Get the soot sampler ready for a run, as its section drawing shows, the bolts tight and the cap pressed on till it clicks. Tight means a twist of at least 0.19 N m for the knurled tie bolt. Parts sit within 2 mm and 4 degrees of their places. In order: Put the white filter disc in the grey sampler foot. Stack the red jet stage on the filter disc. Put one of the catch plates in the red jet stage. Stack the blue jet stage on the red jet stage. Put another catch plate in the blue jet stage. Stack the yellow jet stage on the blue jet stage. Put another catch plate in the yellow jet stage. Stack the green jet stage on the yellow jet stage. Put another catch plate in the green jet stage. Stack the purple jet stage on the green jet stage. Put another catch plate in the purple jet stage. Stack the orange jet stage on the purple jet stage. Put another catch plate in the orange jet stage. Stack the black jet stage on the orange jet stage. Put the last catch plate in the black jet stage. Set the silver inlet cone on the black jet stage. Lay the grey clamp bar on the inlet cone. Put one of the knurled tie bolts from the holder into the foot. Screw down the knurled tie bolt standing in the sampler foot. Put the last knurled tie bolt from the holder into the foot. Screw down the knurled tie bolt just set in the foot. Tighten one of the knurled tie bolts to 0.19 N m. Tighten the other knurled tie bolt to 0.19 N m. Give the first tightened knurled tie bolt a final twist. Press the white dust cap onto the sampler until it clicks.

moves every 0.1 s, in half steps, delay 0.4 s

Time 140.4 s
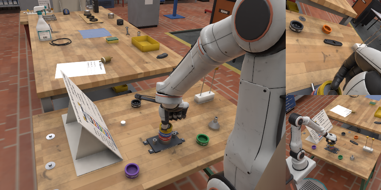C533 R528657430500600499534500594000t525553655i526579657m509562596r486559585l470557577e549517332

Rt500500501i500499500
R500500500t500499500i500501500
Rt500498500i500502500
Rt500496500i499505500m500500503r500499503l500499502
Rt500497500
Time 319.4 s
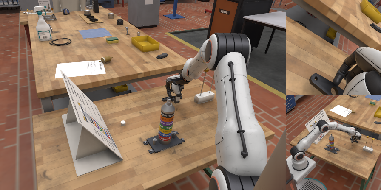C533 R545672505501600500469500595015t524540654i525590656m509564589r485561580l469560572e558553388

R498438483
R497430481
R495428478
R493426474498498501500
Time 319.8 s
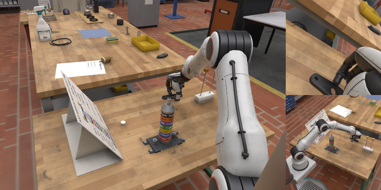C533 R545667504501600500469500595015t524540654i525590656m509564589r485561580l469560572e558550386

R493426470
R492428465497498499500
R490430462497496499500
R488434458
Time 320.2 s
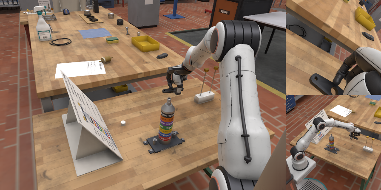C533 R544653500501600501469500595015t524540654i525590656m509564589r485561580l469560572e558542379

R487436457498496501500
R487434455
R487434457497496499500
R487436452497494499500
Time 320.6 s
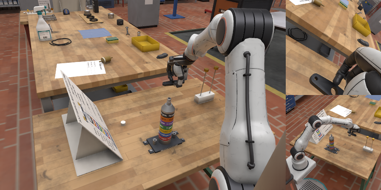C533 R543638493501600500467500594015t524540654i525590656m509564589r485561580l469560572e557534370

R488440449
R488448445498496501500
R487456439498496501500
R486470433498496501500
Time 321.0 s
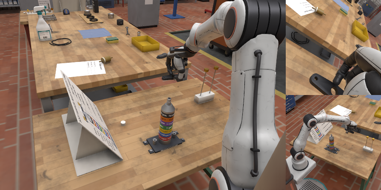C533 R540625484500600501465500594015t524540654i525590656m509564589r485561580l469560572e556527358

R484480429497496499500
R484490425497496499500
R484496422498496501500
R486502421498496501500
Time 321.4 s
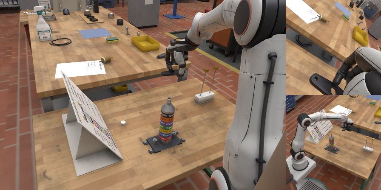C533 R537614472500600501462499593015t524540654i525590656m509564589r485561580l469560572e556521345

R487504423
R486504425497496499500
R486504425
R485506428
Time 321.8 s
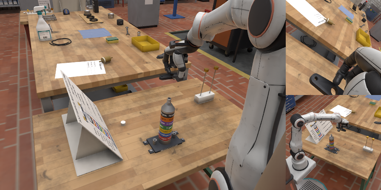C533 R534611457500600501460499592015t524540654i525590656m509564589r485561580l469560572e555517331

R487508434496496502500
R491514450
R494520469
R496520484
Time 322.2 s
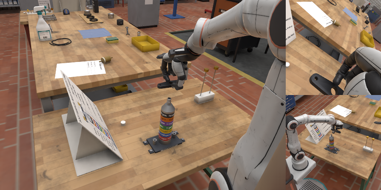C533 R531612441501600501458499591015t524540654i525590656m509564589r485561580l469560572e556516316

R500514496
hold
hold
R500498500
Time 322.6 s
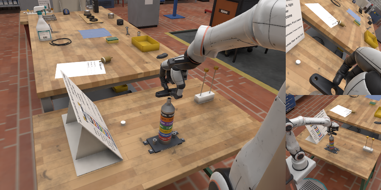C533 R529615430500600501457499590015t524540654i525590656m509564589r485561580l469560572e556516307

hold
hold
hold
R502500499
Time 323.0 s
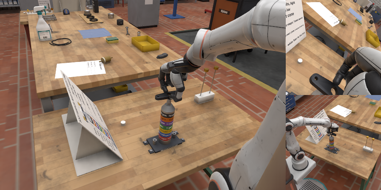C533 R529617429500600500457500590015t524540654i525590656m509564589r485561580l469560572e556516307

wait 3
R502500499501500497500
R502502499
R502504499501500497500
R502506499501498497500
R502506499501498497500
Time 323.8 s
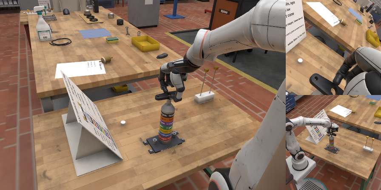C533 R529618429500600500457500590015t524540654i525590656m509564589r485561580l469560572e556516307

R502504499
R502504499
R500504500
R500506500
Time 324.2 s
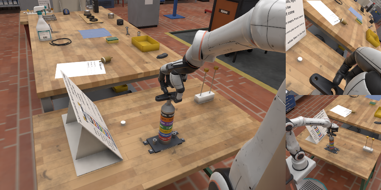C533 R529619429502600500456501590015t524540654i525590656m509564589r485561580l469560572e556516308

R501506497
R501504497
R502504499
R500504500
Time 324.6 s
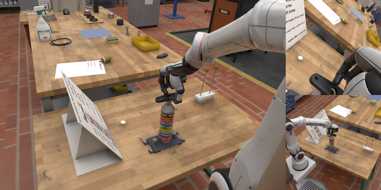C533 R529620429503600501456501590015t524540654i525590656m509564589r485561580l469560572e556516308

R500504500
hold
hold
hold
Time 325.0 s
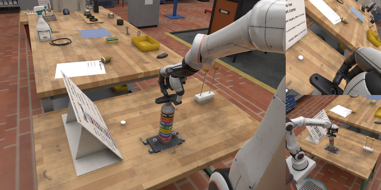C533 R529621429503600501456501590015t524540654i525590656m509564589r485561580l469560572e556516309

R501502497
R501504497
R502506499
R502506499
R502506499
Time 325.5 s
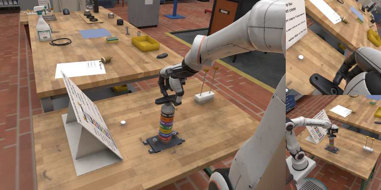C533 R529622429503600501456501590015t524540654i525590656m509564589r485561580l469560572e556516309

R500504500
R500504500
R500506500
R501506497
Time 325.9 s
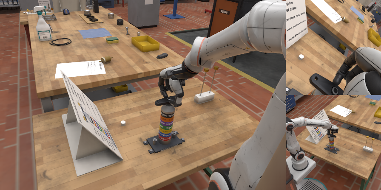C533 R529624429503600501456501590015t524540654i525590656m509564589r485561580l469560572e556516310

R501506497
R502506499
R500506500
R500504500
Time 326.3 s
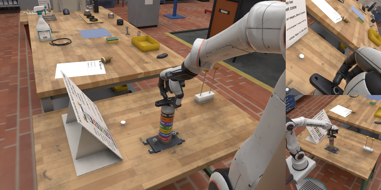C533 R529625429503600501456501590015t524540654i525590656m509564589r485561580l469560572e556516310

R502502499
R502502499
hold
R499502498
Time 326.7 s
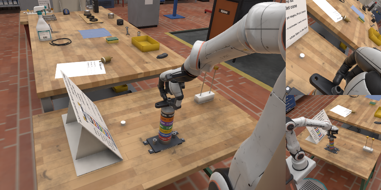C533 R529627429503600500456501590015t524540654i525590656m509564589r485561580l469560572e556516311

hold
R502502499
R502502499
hold
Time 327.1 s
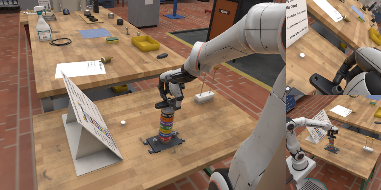C533 R529627429503600501456501590015t524540654i525590656m509564589r485561580l469560572e556516311

hold
Rt501503499i501496498
Rt501500500i500499500
Rt500499500i500501500
Rt500499500i500502500
Rt499498500i499502500
Rt499497500i499503500
Rt499494500i499507500m500498506r500497504l501497503
Rt499497500i499506500m500497510r501496505l500498504
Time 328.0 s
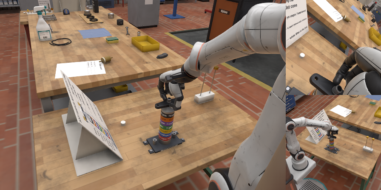C533 R529627429503600501456501590017t525539654i525591656m509564589r485561580l469560572e556516312

Rt500499500m500498512r500497510l501497508
Rm500500509l501499505
Rm500501506r500499505
Rm500500504r500500503l500500502
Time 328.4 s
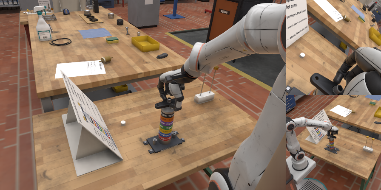C533 R529628429503600501456501590022t524536654i524595656m509564590r485560580l469559573e556516312

Ri500499500r500500503l500500502
Rr500500503l500500502
Rr500500502l500500502
R500498500
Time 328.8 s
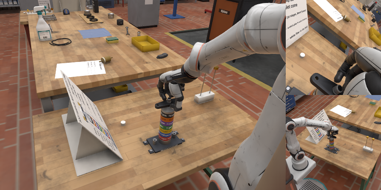C533 R529628429503600501456501590024t524535654i523599657m509562603r486557590l470556580e556516312

R500494500l501500502
R502488499l501499501
R502482499l501499501
R502476499
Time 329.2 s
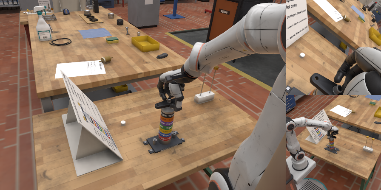C533 R529628429503600501456501590023t524535654i524598656m509561605r486557593l469556583e556516312

R502468499
R502462499
R500460500
R500468500
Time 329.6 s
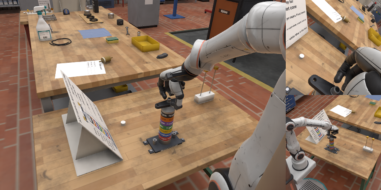C533 R529625429503600501456501590023t524535654i524598656m509561605r486557594l470555584e556516310

R500478500
R500486500
R500494500
hold
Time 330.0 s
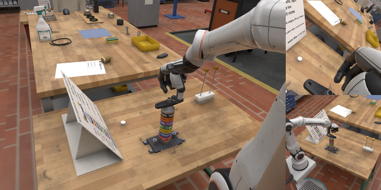C533 R529617429503600501456500590023t524535654i524598656m509561605r486557594l470555584e556516307

hold
hold
Rt500499502i500502503m500500502
Rt500492511i500513513m499502516
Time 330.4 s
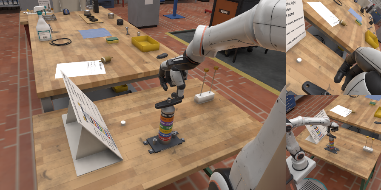C533 R529615429503600501456501590023t524535654i524598656m509561605r486557594l470555584e556516306

Rt500478521i503531521m498515545
Rt499461520i508542517m498555566
Rt501458509m501582553
Rt498472500i507513500m502571525
Ri504506499m502533503
Rm501512500
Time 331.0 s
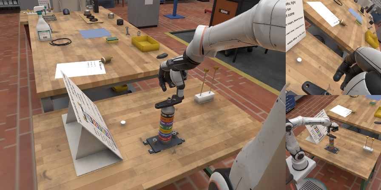C533 R529615429503600501456501590041t524526666i523613671m508563625r486557594l470555584e556516306

Rm500504500
Ri500502500
R504498503500502500500t500505501i500491501m500492500
R507494508t500510501i500485501m500488500
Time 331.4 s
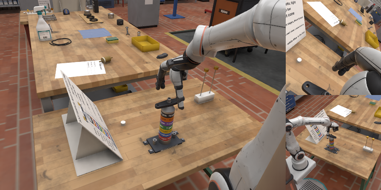C533 R529615429503600501456501590136t522485675i533644678m509645678r486557594l470555584e556516306

R514486517500504500500t500513501m500488500
R522478531501506502500t500513500i500490499m500488500
R530474543499508503500t500512500i500489500m500488500
R536470553499510503500t500512500i500487500m500488500
